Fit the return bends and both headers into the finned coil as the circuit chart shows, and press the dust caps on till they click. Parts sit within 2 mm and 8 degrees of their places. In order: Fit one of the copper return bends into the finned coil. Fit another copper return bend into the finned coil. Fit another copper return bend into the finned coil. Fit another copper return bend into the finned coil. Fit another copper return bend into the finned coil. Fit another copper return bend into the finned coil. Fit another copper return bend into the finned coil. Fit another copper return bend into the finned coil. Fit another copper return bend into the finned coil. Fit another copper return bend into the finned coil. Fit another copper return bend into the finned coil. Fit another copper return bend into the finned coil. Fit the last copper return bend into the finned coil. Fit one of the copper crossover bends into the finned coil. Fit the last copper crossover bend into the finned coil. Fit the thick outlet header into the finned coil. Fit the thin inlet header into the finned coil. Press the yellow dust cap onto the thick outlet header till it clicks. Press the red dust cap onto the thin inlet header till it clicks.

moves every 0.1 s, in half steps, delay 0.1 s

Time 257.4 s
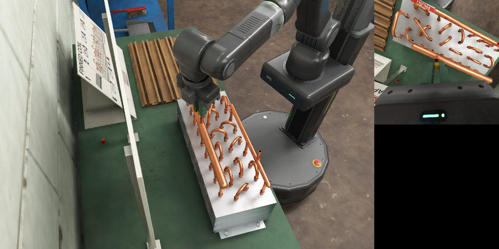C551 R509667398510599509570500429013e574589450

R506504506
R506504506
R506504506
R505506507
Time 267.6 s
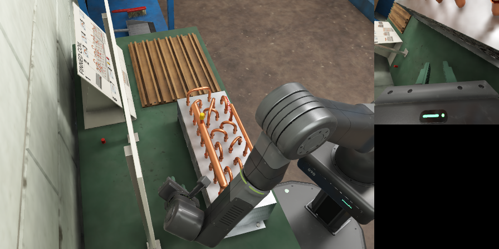C551 R493719372493563577574555462030e542605338

R515516543514522510500
R515510541514520510500
R513506538513520508500
R511502530510516505500
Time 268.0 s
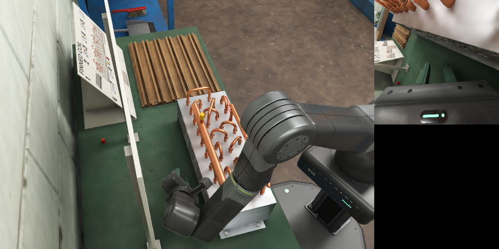C551 R496722382502555584563564457030e538611341

R508500523508512504500
R507500513505506502500
hold
hold
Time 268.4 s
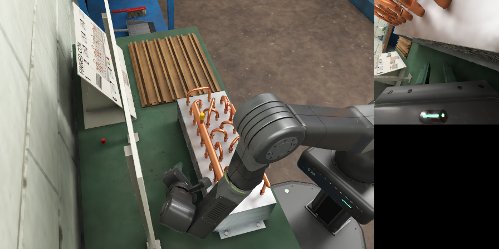C551 R497723386507550586559568456030e536613342

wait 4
R502498499
hold
hold
R503498508504506501500
R503498516507510502500
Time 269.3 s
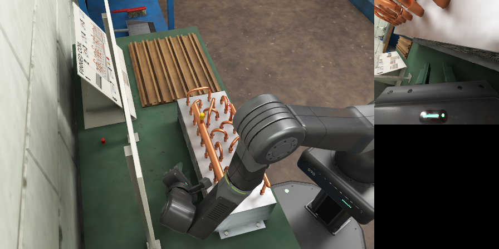C551 R497722386508549587558568456030e536614342

R504500522508514499500
R504502524510514499500
R504502522509514497500
R502500518507514495500
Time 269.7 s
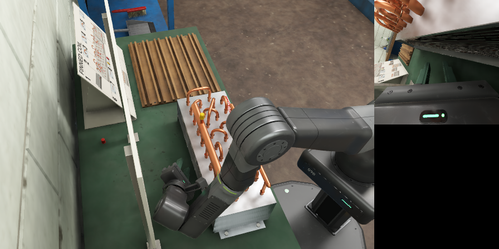C551 R497723391517543588554571454030e533619345

R501498515507514495500
R499498515508514497500
R496496518507514495500
R493494522506512494500
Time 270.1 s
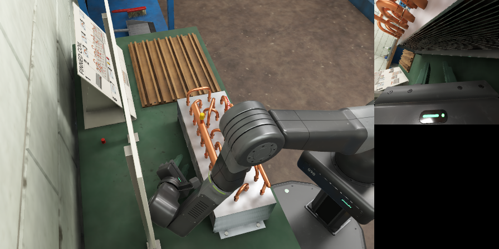C551 R497723394528538588552571452030e530624348

R486492526504508494500
R478492529504504492500
R462492530504498494500
R446496528503488497500
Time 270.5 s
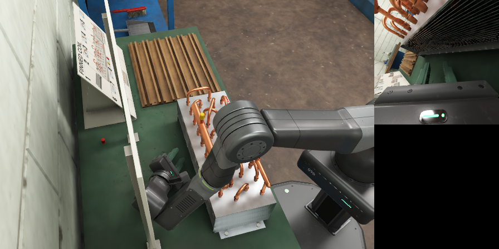C551 R492722399533535588553570452030e528628351

R434498523502482499500
R429498515499478504500
R427498509498474507500
R427496504498472507500
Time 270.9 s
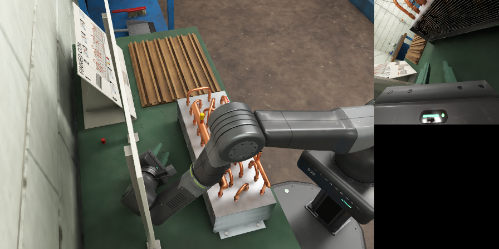C551 R478722404521534591558571460030e526633355

R426498501498472507500
R425498499498470507500
R428498496498470505500
R430498493497468503500
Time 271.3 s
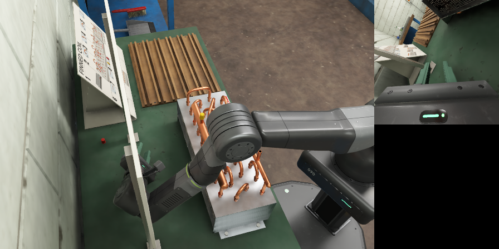C551 R462721404501536593562573471030e525636357

R433498492496468501500
R438500492497468499500
R444500492498470494500
R451502492501472491500
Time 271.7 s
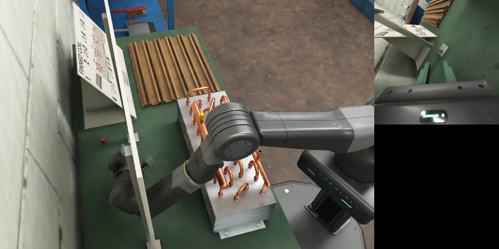C551 R447722403481538591568572485030e524637358

R457500492502472489500
R462502494502474489500
R469500496502478487500
R474502499504480486500
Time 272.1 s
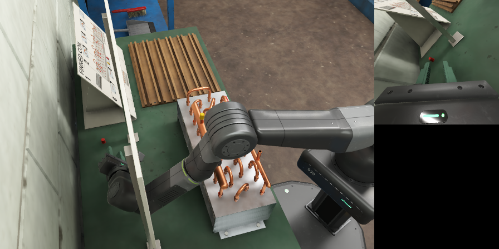C551 R437723402466539585577564501030e524639361

R479500501505480485500
R482500502505482485500
R484498503505484485500
R487500505505486485500
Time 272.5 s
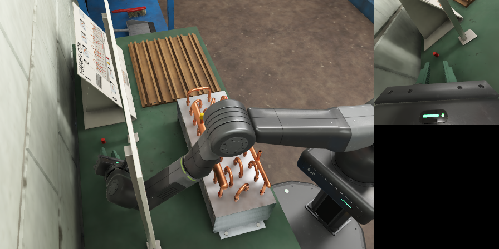C551 R433723402460540583582556512030e523639362

R489500506507486483500
R490498508507484483500
R491498512508484480500
R493498515508486480500
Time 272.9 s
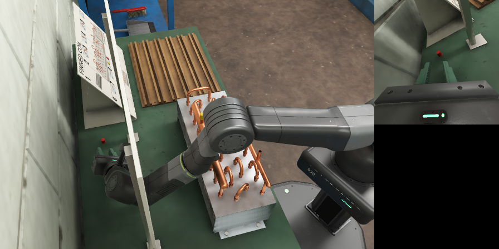C551 R430723404456542580587542526030e523639365

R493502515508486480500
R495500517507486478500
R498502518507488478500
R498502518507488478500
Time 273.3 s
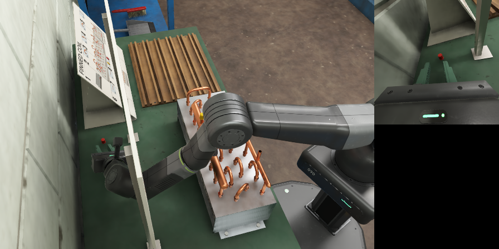C551 R428724408455544578589526536030e523638368

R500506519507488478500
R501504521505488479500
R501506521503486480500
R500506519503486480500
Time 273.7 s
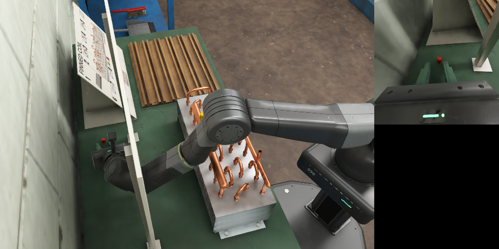C551 R427726411456548576589512544030e522639370

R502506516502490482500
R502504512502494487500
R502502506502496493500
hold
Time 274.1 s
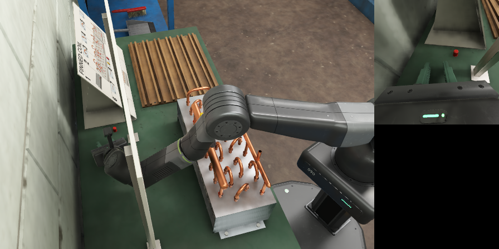C551 R427727415456552574586500551030e522638373

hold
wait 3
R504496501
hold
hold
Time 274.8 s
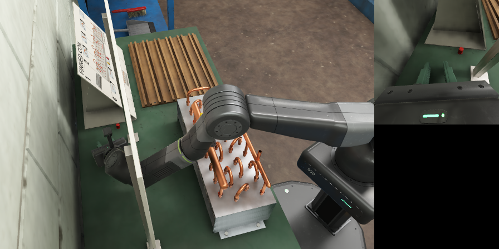C551 R427727415456552574586500551030e522638373

hold
R503498503500502500519
R503498508500502500537
R505498513500504500500
R505498520500508500540
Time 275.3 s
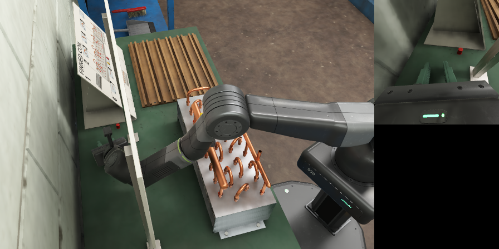C551 R427727416457552574587500550030e522638374

R504500524500510500540
R506500528500510500524
R506498530501510502500
R506498528500512500500
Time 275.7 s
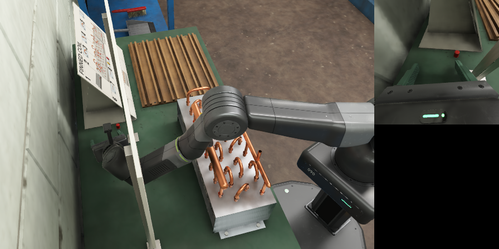C551 R428728421463552577590500544085e522641376

R504500524500510500500
R505500520500508500500
R506498517500506500500
R504496511500504500500
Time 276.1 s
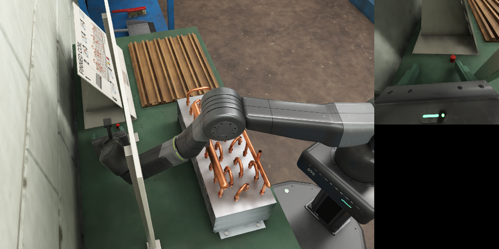C551 R429728426468552579593500538085e521644377

hold
R503498501
hold
hold
R503498503498502501500
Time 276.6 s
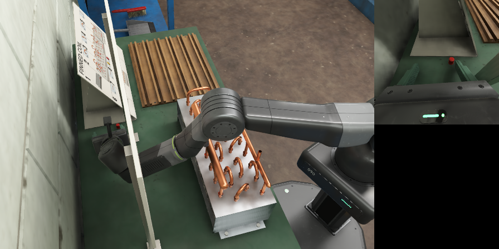C551 R429728427469552580593500536085e521645378

R503498508498504501500
R501496510498504501500
R501496510497504499500
R501496510
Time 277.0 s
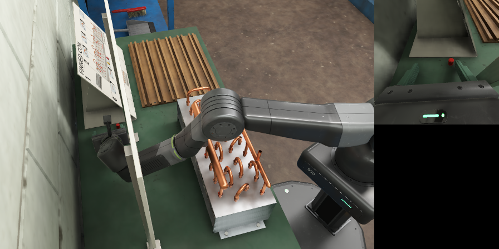C551 R429728429471553580594500534085e521646378

R501498510
R501498510
R500498511498502501500
R500496511
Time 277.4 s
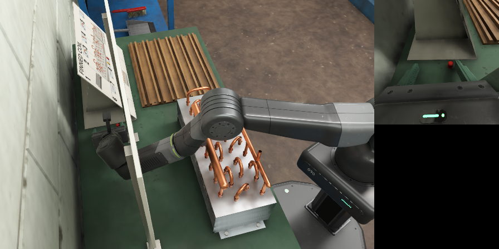C551 R428728431472554580594500533085e521647379

R501498508
hold
hold
hold
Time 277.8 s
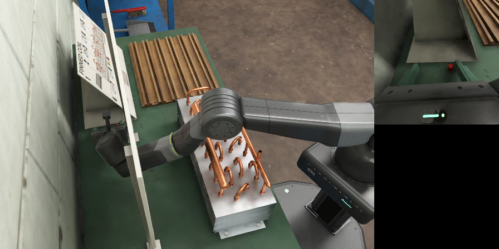C551 R428728433473554579595500532085e521648380

R502496499500500500489
hold
hold
hold
hold
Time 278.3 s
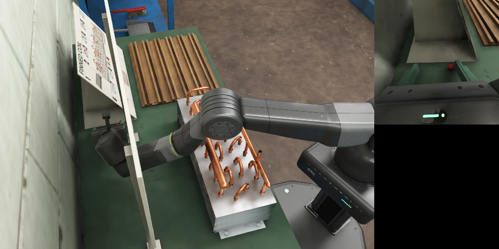C551 R428728433473555579595500532074e521648380

hold
R504498501500500500486
hold
hold
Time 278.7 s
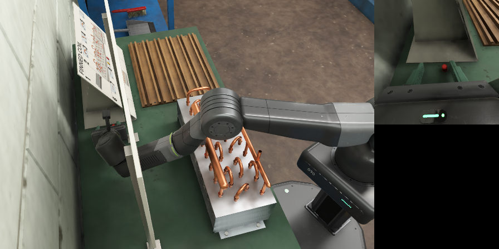C551 R428728433473555579595500532060e521648380

hold
R502496499501500502486
hold
hold
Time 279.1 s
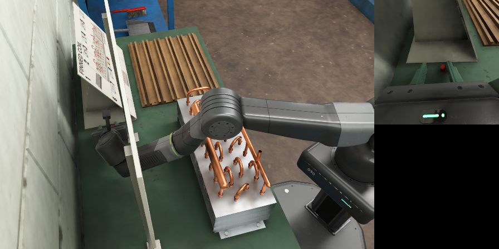C551 R428728433473554579595501532046e521648380

hold
R502498499500500500486
hold
hold
hold
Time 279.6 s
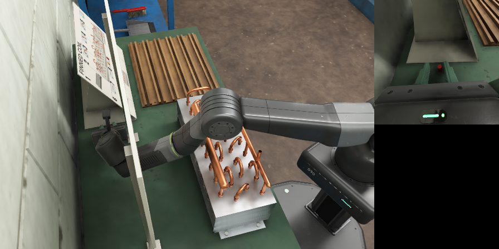C551 R428728433473554579595500532032e521648380

R504498499500500500487
hold
hold
hold
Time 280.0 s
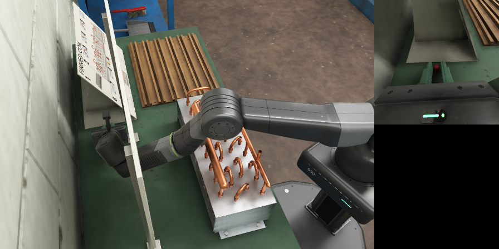C551 R428728433473554579595500532019e521648380

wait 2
R501496504
R502494506500500500481
hold
R503496501
hold
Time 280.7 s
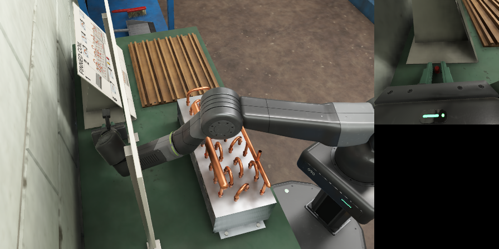C551 R428728434473554579595500532019e521648381

hold
hold
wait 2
R501494496503496501500
R499492490505494502500
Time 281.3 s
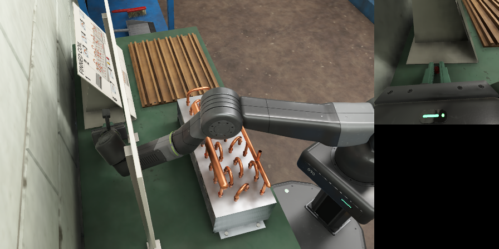C551 R428728434473554579595500532012e521647381

R500492481505494502500
R501494474505494502500
R504494469505492502500
R504494464505492502500
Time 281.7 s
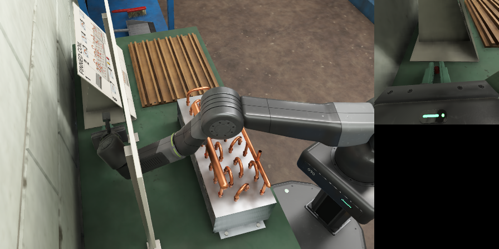C551 R427727430469551580593500536012e521646379

R502494459501488502500
R501496455498482501500
R500494451497482499500
R502496451499486498500
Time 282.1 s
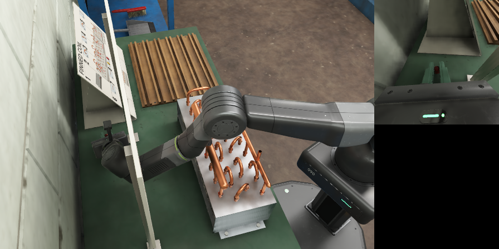C551 R427726420459550577588500547012e522639375

R501494466499494504500
R502494482497502510500
R502494489496508514500
R503490484496512518500
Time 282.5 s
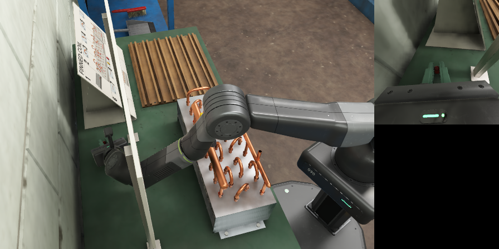C551 R427725414455549575587505549012e522638372

R504490482495512521500
R504490482495512521500
R505492483495512521500
R505492483495512521500
